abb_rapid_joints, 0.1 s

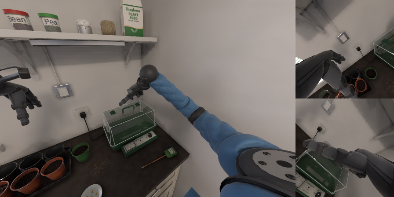R joints 63 41 -34 114 39 -106 34, 532 -283 379, 12 -17 -98, 99 2 12, 41, tips 122 11 54, 28 94 125, 6 44 75, -13 41 67. L joints 76 9 -30 88 27 -116 32, 582 133 441, 0 0 -100, -100 0 0, 96, tips 17 13 122, 29 -106 123, 6 -107 125, -18 -107 121. Torso joints 531. Camera 98 -53 654, 73 -50 -47, -57 -82 0
T_ROB_R: MoveAbsJ [62.8,41.1,-33.9,114.4,39.2,-106.4,33.5], vmax, fine, tool0;
T_ROB_R: g_MoveTo 41.2;
T_ROB_R: Set_thumb [121.8,11.1,54.4];
T_ROB_R: Set_index [27.9,93.9,125.2];
T_ROB_R: Set_middle [5.6,43.7,75.2];
T_ROB_R: Set_ring [-13.1,40.6,66.6];
T_ROB_L: MoveAbsJ [75.5,9.3,-29.6,87.6,27.2,-115.7,32.2], vmax, fine, tool0;
T_ROB_L: g_MoveTo 96.0;
T_ROB_L: Set_thumb [16.9,12.6,122.0];
T_ROB_L: Set_index [29.1,-106.0,123.5];
T_ROB_L: Set_middle [5.6,-106.9,124.6];
T_ROB_L: Set_ring [-18.0,-107.0,121.0];
Set_torso [531.4];

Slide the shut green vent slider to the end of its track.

T_ROB_R: MoveAbsJ [62.9,42.9,-34.3,115.1,40.7,-105.7,34.2], vmax, fine, tool0;
T_ROB_R: g_MoveTo 41.1;
T_ROB_R: Set_thumb [122.2,11.1,54.4];
T_ROB_R: Set_index [27.8,94.1,125.2];
T_ROB_R: Set_middle [5.6,44.0,75.4];
T_ROB_R: Set_ring [-13.5,40.6,66.5];
T_ROB_L: MoveAbsJ [75.3,9.4,-29.7,87.7,27.2,-115.6,32.2], vmax, fine, tool0;
Set_torso [532.7];
